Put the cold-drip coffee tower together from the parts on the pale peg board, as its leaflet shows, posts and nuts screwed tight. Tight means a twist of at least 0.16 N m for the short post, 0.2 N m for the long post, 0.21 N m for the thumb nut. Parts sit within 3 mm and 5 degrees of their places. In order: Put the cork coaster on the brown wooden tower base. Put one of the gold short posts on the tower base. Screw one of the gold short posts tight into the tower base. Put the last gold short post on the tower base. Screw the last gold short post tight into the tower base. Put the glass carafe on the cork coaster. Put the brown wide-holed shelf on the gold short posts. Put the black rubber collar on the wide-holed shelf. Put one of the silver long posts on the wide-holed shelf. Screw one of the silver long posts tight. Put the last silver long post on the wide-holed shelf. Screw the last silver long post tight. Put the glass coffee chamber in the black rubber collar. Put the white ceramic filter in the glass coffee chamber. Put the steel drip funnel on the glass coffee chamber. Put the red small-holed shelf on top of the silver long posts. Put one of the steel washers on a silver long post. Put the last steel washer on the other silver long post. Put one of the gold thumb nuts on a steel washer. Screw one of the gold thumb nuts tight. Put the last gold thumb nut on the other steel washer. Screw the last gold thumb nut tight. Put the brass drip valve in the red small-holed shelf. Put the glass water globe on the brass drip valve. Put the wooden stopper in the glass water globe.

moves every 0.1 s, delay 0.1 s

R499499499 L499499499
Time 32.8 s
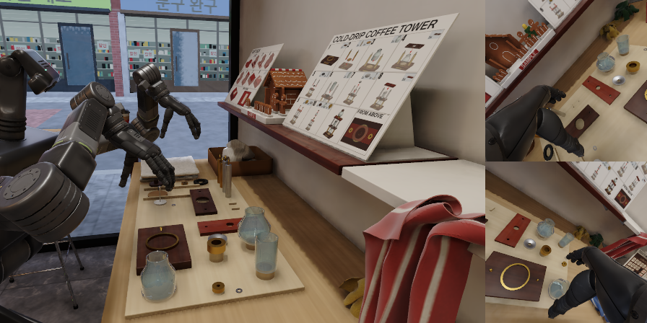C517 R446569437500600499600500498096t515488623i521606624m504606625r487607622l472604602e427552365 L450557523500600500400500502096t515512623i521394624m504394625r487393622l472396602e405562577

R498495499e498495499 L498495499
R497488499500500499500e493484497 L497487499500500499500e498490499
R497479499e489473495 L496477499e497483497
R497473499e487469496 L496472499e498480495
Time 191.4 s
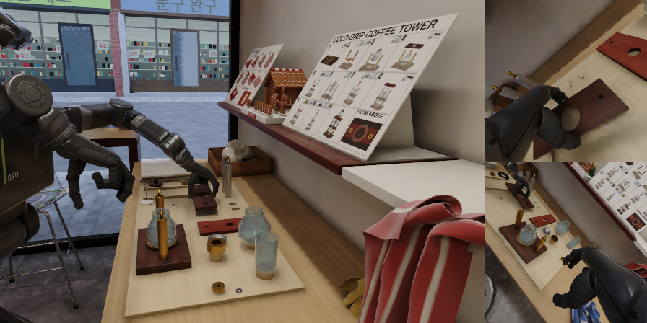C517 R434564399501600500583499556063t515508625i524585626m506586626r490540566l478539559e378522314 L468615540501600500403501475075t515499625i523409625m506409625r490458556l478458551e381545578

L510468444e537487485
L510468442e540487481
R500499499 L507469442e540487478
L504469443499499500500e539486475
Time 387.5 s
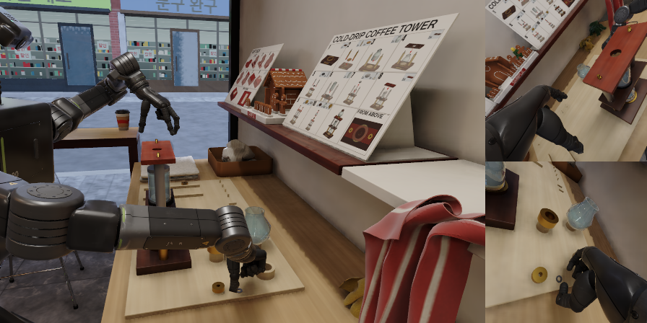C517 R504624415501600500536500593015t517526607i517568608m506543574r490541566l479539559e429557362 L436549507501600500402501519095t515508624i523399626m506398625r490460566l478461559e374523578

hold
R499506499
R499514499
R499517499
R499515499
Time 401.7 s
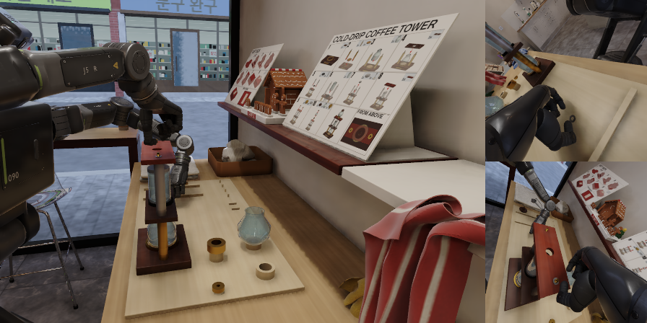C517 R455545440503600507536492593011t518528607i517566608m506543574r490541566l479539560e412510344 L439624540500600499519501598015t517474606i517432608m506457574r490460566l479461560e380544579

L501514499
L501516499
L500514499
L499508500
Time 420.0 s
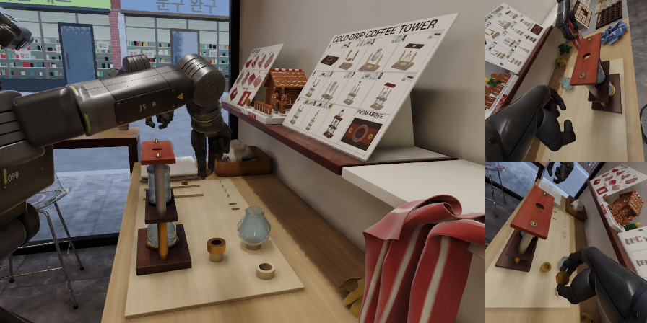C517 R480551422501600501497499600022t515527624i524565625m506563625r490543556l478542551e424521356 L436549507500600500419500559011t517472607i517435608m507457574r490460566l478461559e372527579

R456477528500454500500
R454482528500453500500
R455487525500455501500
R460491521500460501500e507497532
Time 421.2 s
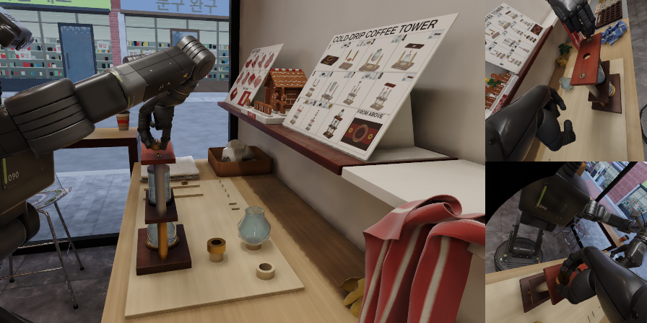C517 R452545440500600501414499551022t515527624i524565625m506563625r490543556l478542551e429520374 L436549507500600500419500559011t517472607i517435608m507457574r490460566l478461559e372527579

R500503500498501500500
R501506501496501500500
R500506502
R499505501
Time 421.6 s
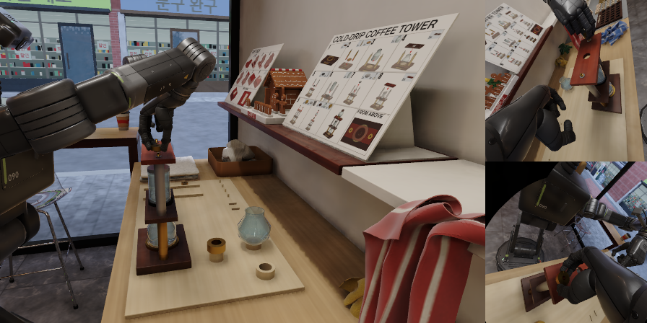C517 R453547440500600497415501552022t515527624i524565625m506563625r490543556l478542551e430520376 L436549507500600500419500559011t517472607i517435608m507457574r490460566l478461559e372527579

R499504499
R499503498
R499501499
Rt502515496m500495498
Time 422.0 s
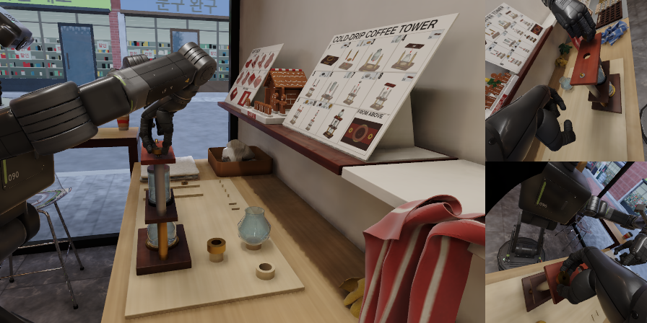C517 R453548441500600498415501552022t515527624i524564625m506563625r490543556l478542551e430521376 L436549507501600500419500559011t517472607i517435608m507457574r490460566l478461559e372527579

hold
hold
R499500499500507500500
R500500499500518500500t502514497i499493498m500496499
R500500498500535500500e491495468
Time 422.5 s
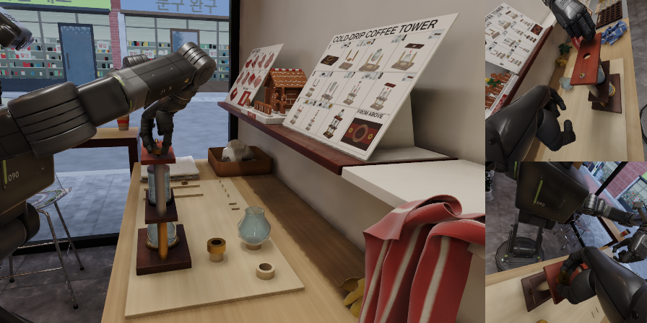C517 R453548441499600497421501562022t515527624i524565625m506563625r490543556l478542551e429521373 L436549507500600500419500559011t517472607i517435608m507457574r490460566l478461559e372527579

R500499498500549500500
R500500498500556500500t502513497m500496499e478487452
R499500499501557500500t502512497
R499500499501556499500
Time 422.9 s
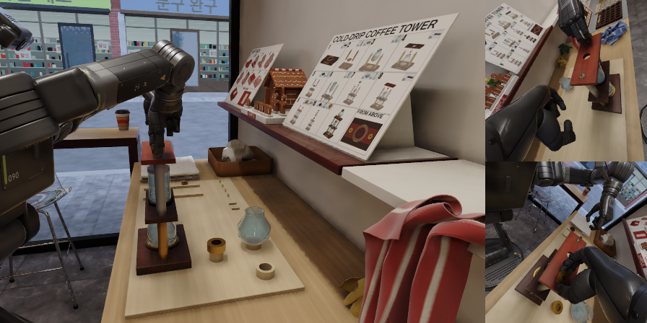C517 R454548440497600498486502599022t515527624i524565625m506564625r490543556l478542551e421516354 L436549507501600500419500559011t517472607i517435608m507457574r490460566l478461559e372527579

R499500499501554499500e470468476
R499500499501551500500
R499500499501550500500
R499500500500548500500e474456512
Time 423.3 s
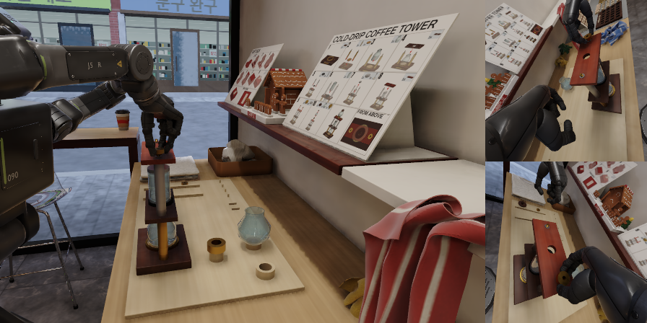C517 R454548440497600501558501581023t515526624i524564625m506563625r490543556l478542551e409501348 L436549507500600500419500559011t517472607i517435608m507457574r490460566l478461559e372527579

R499500500500548499500
R499500500500548499500
R500500500500552500500
R500500500499556500500e490469552
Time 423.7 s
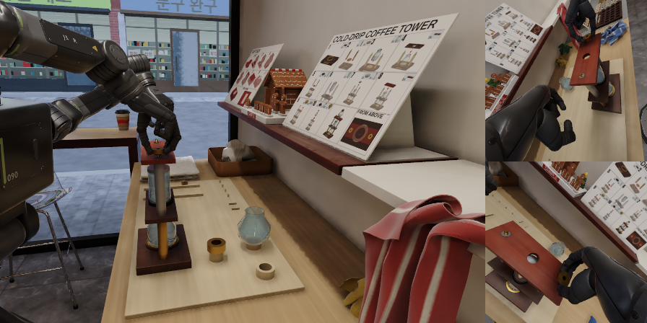C517 R453548439498600503597501522023t514526624i524564625m506563625r490543556l478542551e400484360 L436549507500600500419500559011t517472607i517435608m507457574r490460566l478461559e372527579

R500500500499558500500t505513497i498494499e502483553
R500500500499559499500e520503546
R500500500499558500500e524510546
R500500500500555500500
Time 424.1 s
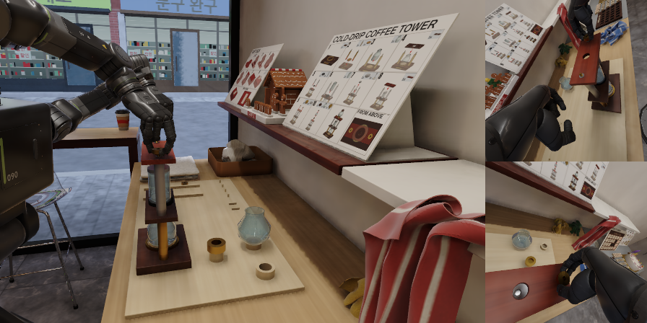C517 R453548439501600503581501441023t515526624i523564625m506563625r490543556l478542551e405482380 L436549507501600500419500559011t517472607i517435608m507457574r490460566l478461559e372527579

R500500500500542500500
R500500500499527500500
R500500500499513501500
hold
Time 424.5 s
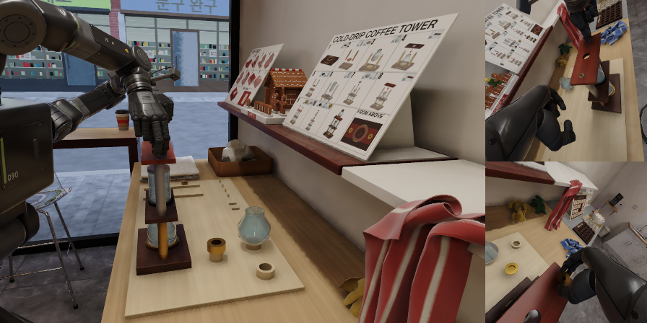C517 R452548439502600502548500412023t515526624i523565625m506564625r490543556l478542551e407482391 L436549507501600500419500559011t517472607i517435608m507457574r490460566l478461559e372527579

hold
hold
R501500500499492501500t503510498i500495499m500497499
R501500500498482502500t501503500i500498500m500499500
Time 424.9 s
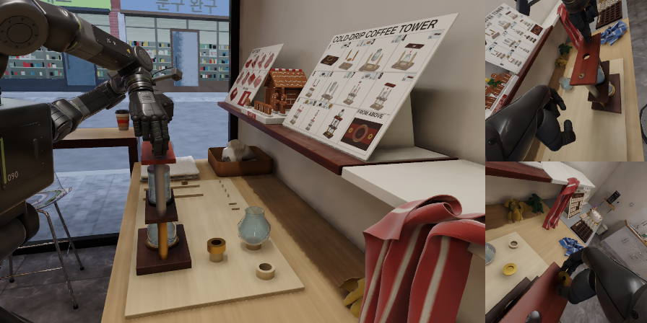C517 R452548439502600501551500414023t515526624i523565626m506563625r490543556l478542551e407483391 L436549507501600500419500559011t517472607i517435608m507457574r490460566l478461559e372527579

R501500500498465502500t500499500i500501500m500501500e498499476
R501500500499451501500t499499500i499502500m500501500
R500499500500444500500t499498500i500502500m500502500e499508448
R499499499500442500500t499498500i500503500m500502500
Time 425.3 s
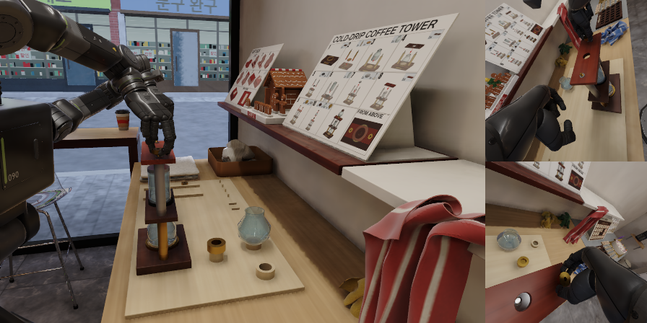C517 R453548440500600499592500462027t516524625i523566626m506566626r490543556l478542551e406484375 L436549507500600500419500559011t517472607i517435608m507457574r490460566l478461559e372527579

R499499499500442500500t499495500i500506500m500507500r500499501l500499501e504525444
R499499499500442500500i500506500r500499502l500500503
R499499499501445500500t500498500r500498506l500499503e508536456
R500499500501448500500r500499504l501498506
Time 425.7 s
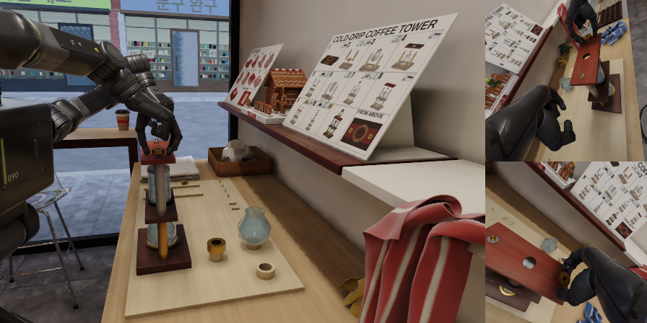C517 R453548440500600499590500543038t515520625i523573626m506572626r490541559l478541553e409496353 L436549507501600500419500559011t517472607i517435608m507457574r490460566l478461559e372527579

R500499500501449500500t500501500e522555476
R500499500500449500500r500500502l500500503e533573488
R501500498500447501500l500500502e535577504
R501501498500444501500r500500502
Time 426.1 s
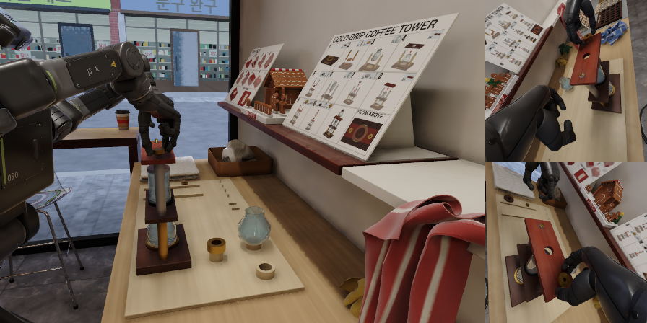C517 R454548440502600499536500593038t515520625i523573626m506573626r490541562l478540558e420523348 L436549507501600500419500559011t517472607i517435608m507457574r490460566l478461559e372527579

R500501498500443501500t500507500i500494500m500494500r500500504
R497498499500442501500l501500501
R497499500500442501500t500506500i500494500m500494500
R498499500500442501500t500506500i500493500m500494500
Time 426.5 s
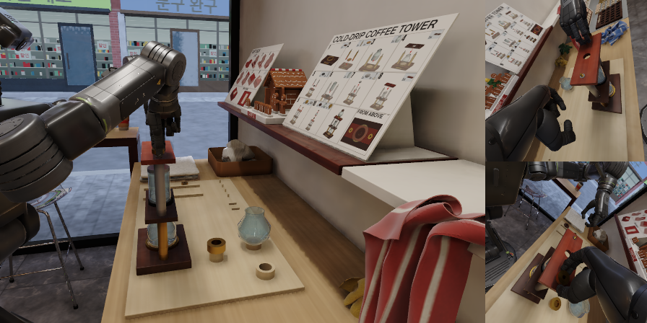C517 R454548440501600500455500589026t515526625i523568626m506567626r490541566l479539560e429533362 L436549507501600500419500559011t517472607i517435608m507457574r490460566l478461559e372527579

R498499500500450501500t500501500i500498500m500494500e512495547
R498499499500466500500t500503499i500497499m500499499e505487530
Rt500508498i500495499m500499499r500500499l500500499
R498499498499504500500t500513496i499493498m500498498r500500497l500500497
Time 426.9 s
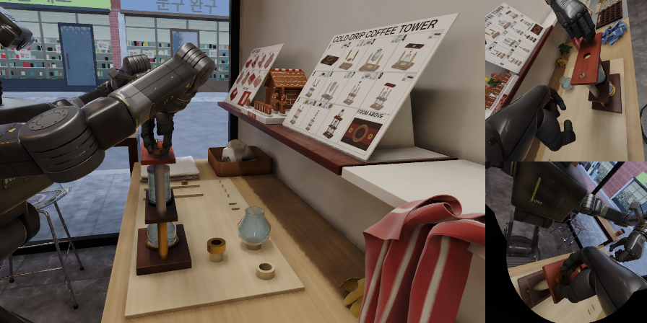C517 R453548441500600502417499555024t516526625i524566626m506564625r490541566l479539560e432530375 L436549507500600500419500559011t517472607i517435608m507457574r490460566l478461559e372527579

R498499498499523500500t500511497i499494498e496498480
R499499498499542500500i499494498m500497499r500500497l501500497
R499499499500554500500t502511498r500500497
R498499499501558500500t503512498m500496499l501501498
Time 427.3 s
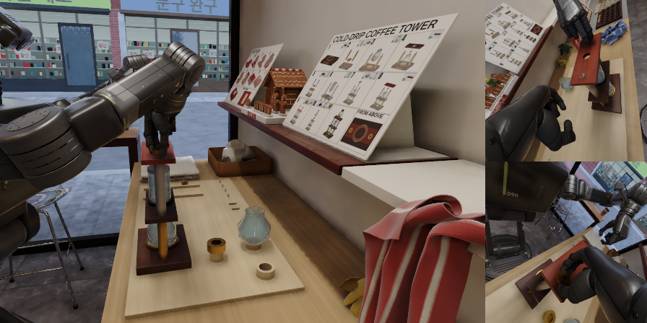C517 R454549440500600500457501590023t513527624i524566626m506564625r490540562l479539556e428530361 L436549507500600500419500559011t517472607i517435608m507457574r490460566l478461559e372527579

R499499500501557499500t504513497i499493498m500495498r500500497l500500498
R499499500501557499500l500500498
R499499500501554500500r500501497l500500498e481473480
R499499500501553500500l500501498
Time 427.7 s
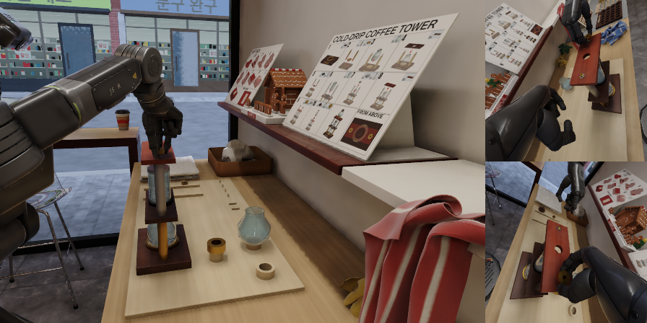C517 R454549440501600499537500593022t514527625i524565625m506564625r490541559l479540553e420523348 L436549507500600500419500559011t517472607i517435608m507457574r490460566l478461559e372527579

R499499501500553500500r500501498l500501498
R499499501500552500500
R500499501500552499500m500496499r499501498l500501499
R500498501500555499500e500465535
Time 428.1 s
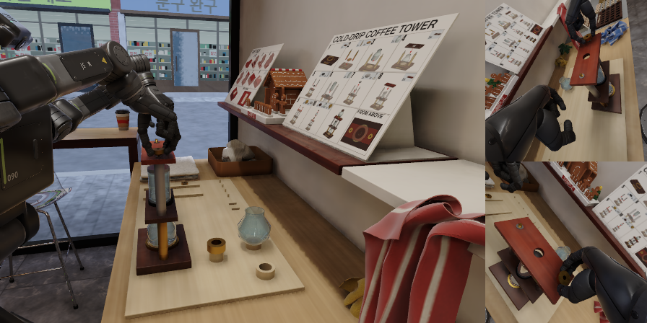C517 R453549439500600499591500541022t513527625i524565625m506564625r490542557l478541551e417510352 L436549507500600500419500559011t517472607i517435608m507457574r490460566l478461559e372527579

R500498501500557500500e499462545
R500498501499557500500t505514497r500501500e498464552
R501498501499559499500
R501499501499558499500e498477557
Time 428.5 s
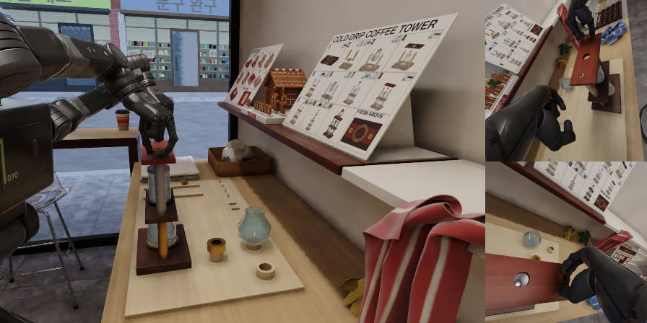C517 R453549439500600500592500460022t513527625i524564625m506564625r490543556l478541551e417496371 L436549507501600500419500559011t517472607i517435608m507457574r490460566l478461559e372527579

R501499500499555500500t506514496e490475556
R500498499499543500500e487479544
R500498499499527500500
R501498499500513500500
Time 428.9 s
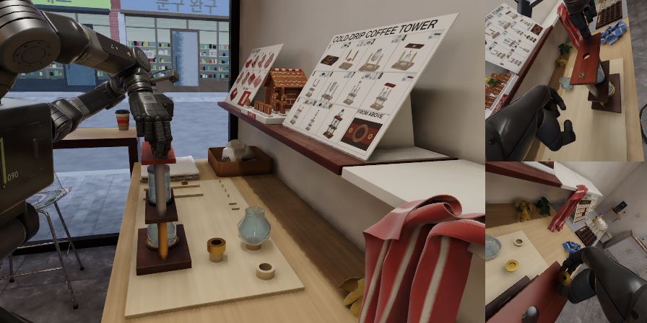C517 R452548439500600499551499414022t514527624i524565625m506564625r490543556l478541551e413489388 L436549507501600500419500559011t517472607i517435608m507457574r490460566l478461559e372527579

hold
hold
hold
R501499499500492500500t504511498i499496499
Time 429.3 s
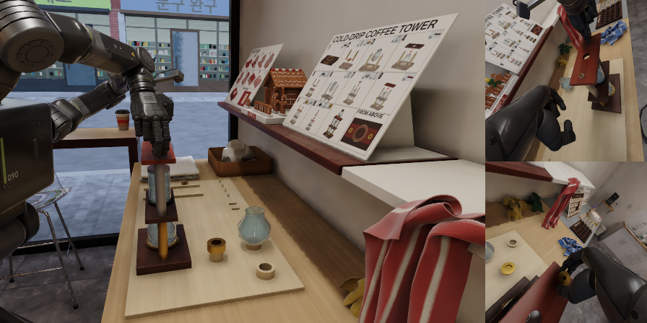C517 R452548439500600499548499412022t515527624i524565625m506564625r490543556l478541551e413489389 L436549507501600500419500559011t517472607i517435608m507457574r490460566l478461559e372527579

R501499500500482500500t501503500i500499500m500499500e497497489
R501499500500466501500t500499500i500501500m500501500
R501499500500451501500t499499500i500501500m500502500
R500499499500443500500t499498500i500502500m500502500e498510449
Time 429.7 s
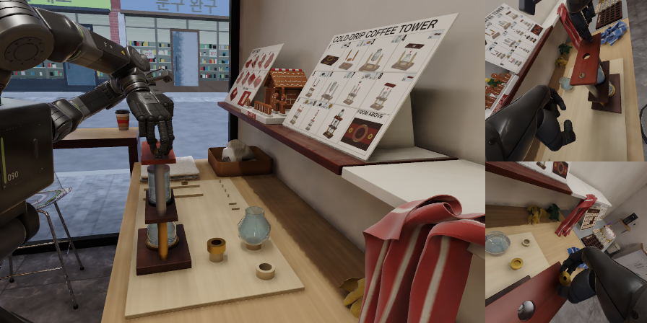C517 R453548440500600499582500443026t515525625i524566625m506566626r490543556l478541551e413489378 L436549507501600500419501559011t517472607i517435608m507457574r490460566l478461559e372527579

R499499498500442500500i500503500m500502500
R499499498500442500500t500496499i500506500m500506500r500499501l500499501e500525446
R499499499500442500500t500495499r500498504l500499504
R499499500500444500500t500497500i500504500r500499503l500499503
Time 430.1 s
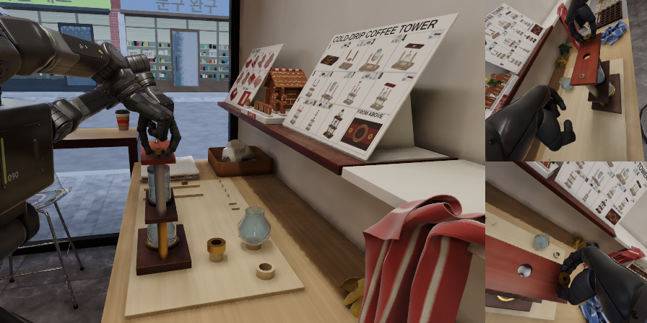C517 R453548440500600499597500524035t515521624i524571625m506571626r490542558l478541553e412499356 L436549507501600500419501559011t517472607i517435608m507457574r490460566l478461559e372527579

R500499500501446500500r500499507l501499506e505536469
R500499500501448500500t500501500r500499505e510540479
R499499499501449500500r500499505l501499504e520553491
R499500499500449501500r500500502e527560506
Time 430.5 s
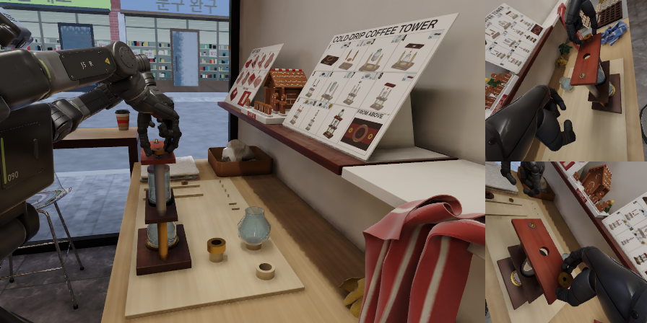C517 R453548440501600499553500585037t515520624i524573625m506572626r490540565l479539559e417517347 L436549507501600500419501559011t517472607i517435608m507457574r490460566l478461559e372527579

R500501498500447501500
R499500498500445501500t500505500i500495500m500494500r500500501
R498499499500443500500
R498499500500442500500t500505500i500495500m500494500
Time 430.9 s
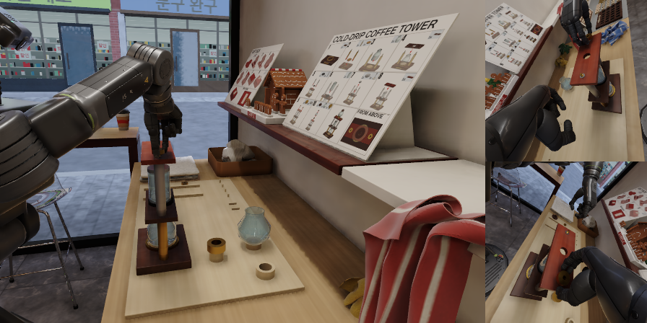C517 R453549440501600500476500597030t515524624i524569625m506568626r490540566l479539559e427532357 L436549507500600500419500559011t517472607i517435608m507457574r490460566l478461559e372527579

R498499500500442501500t500504500i500495500m500494500
R498499500500449501500t500504500i500495500m500494500e511495545
R498499499500464500500t500499500i500495500m500499500e505487530
R498498498499483500500t500503499i499499499m500499499
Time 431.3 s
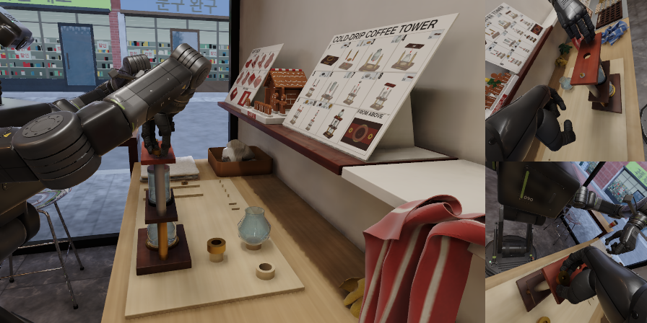C517 R453549441500600502419499558024t515525625i524565626m506563626r490540566l479539559e432531374 L436549507500600500419500559011t517472607i517435608m507457574r490460566l478461559e372527579

R498499498499502500500t500508498i499497499m500497498r500500499l500500499
R499499498499521499500t501513497i499495498m500494497r500500497l500500497e496497482
R500499498500540499500t501512498m500495498l501500497
R499498498500553500500t503509498i499496499m500496499r500500497
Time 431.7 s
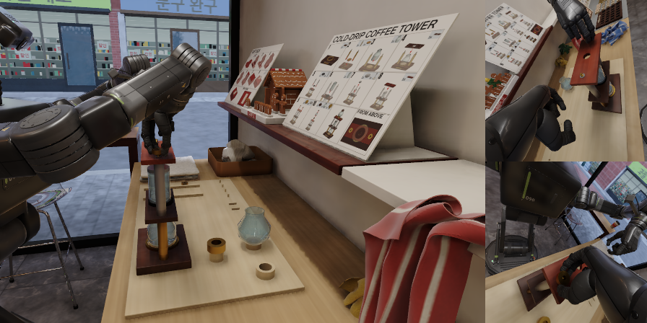C517 R453549441501600500437501577022t514527624i524565625m506563625r490540564l479539557e430530367 L436549507500600500419500559011t517472607i517435608m507457574r490460566l478461559e372527579

R499498498500558500500t503510498i499495499m500495499r500500497l501501497
R499498499501558500500t503511498i499494499m500494498
R499498499501557500500t503511497r500500497l500500498
R498499499501556500500r500501497l500500498e480473478
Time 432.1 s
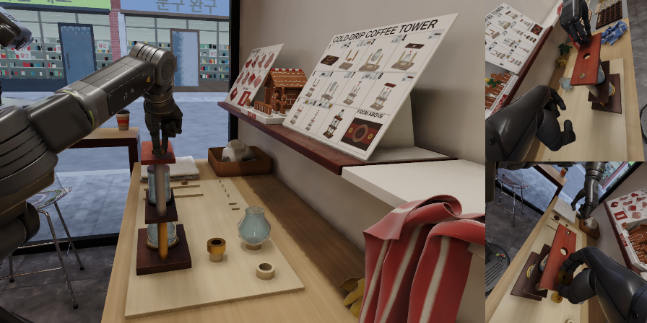C517 R454549440500600499515501599022t514527624i524565626m506563625r490540560l479540554e422527350 L436549507500600500419500559011t517472607i517435608m507457574r490460566l478461559e372527579

R498499500501554499500l500500498
R498498500501553499500i499494498r500501498l500501498
R499498500500553500500
R499498501500553500500m500495498r500501498l500501499
